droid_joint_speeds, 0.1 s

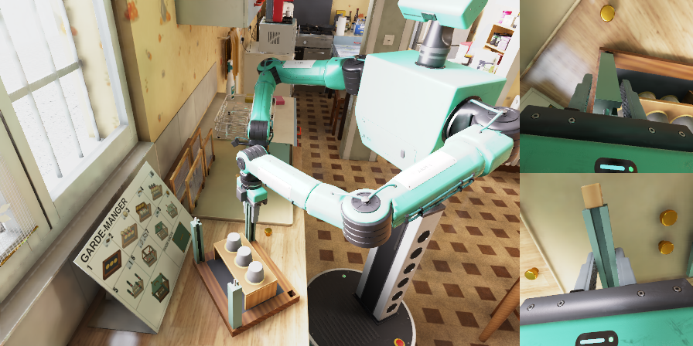R joints 66 66 -93 123 -112 75 -89, 433 -309 110, 0 0 -100, -52 -86 0, 25. L joints 74 5 -90 82 -106 86 83, 561 -88 144, 0 0 -100, -10 99 0, 40. Torso joints 850. Base. Camera 896 624 837, -37 -74 -56, -90 43 4

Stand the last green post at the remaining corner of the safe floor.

[0.13, 0.04, 0.22, -0.01, 0.55, 0.01, -0.01, 1.00, 0.02, 0.00, 0.02, 0.01, 0.02, 0.02, 0.00, 0.64, 0.001, 0.000, 0.000, 0.00]
